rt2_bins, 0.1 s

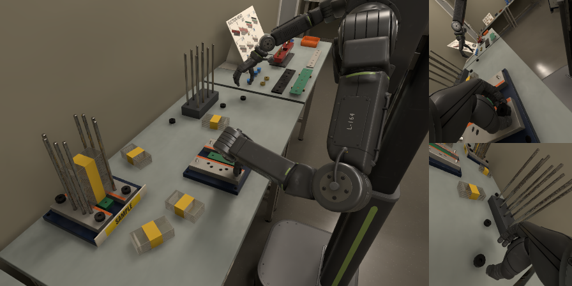R 497 -309 88, 0 0 -100, 78 63 0, 45, tips 13 11 105, 17 69 105, 3 69 105, -11 69 102, -23 71 91. L 320 227 56, 1 0 -100, -18 98 0, 20, tips 13 -20 104, 21 -53 105, 5 -54 105, -8 -35 48, -18 -35 43. Base. Camera 103 882 691, 33 -72 -61, -91 -42 1

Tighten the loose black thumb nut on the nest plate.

0 128 128 128 128 128 128 111 128 128 128 128 128 128 128 128 128 128 128 128 128 128 128 129 128 128 129 128 90 237 128 128 128 128 128 128 128 128 128 128 128 128 128 128 128 128 128 128
